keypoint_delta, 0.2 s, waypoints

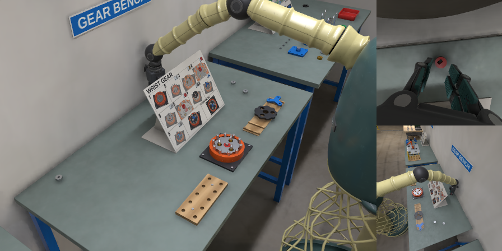R -161 982 1488, 1 100 0, 83 -1 56, 40. Base. Camera 1019, 0 62 78, 100 1 0

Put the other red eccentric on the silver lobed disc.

R500506499499499501499499501 B500500500
